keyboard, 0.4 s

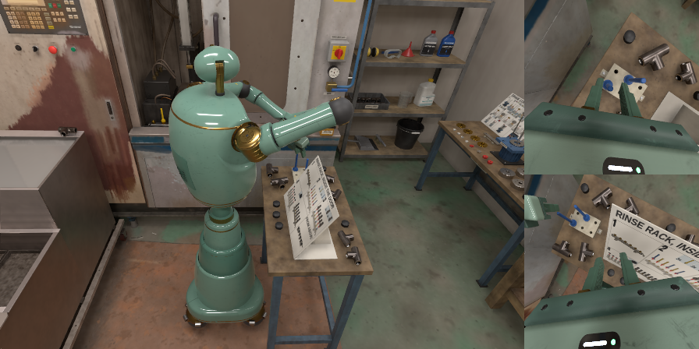R 207 815 1243, 31 91 28, 68 0 -74, 30. L 237 963 1518, 39 90 17, 40 0 -92, 30. Base. Camera 1991, 2 61 80, 100 -3 0

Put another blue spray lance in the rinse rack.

L> f27 s3 j1
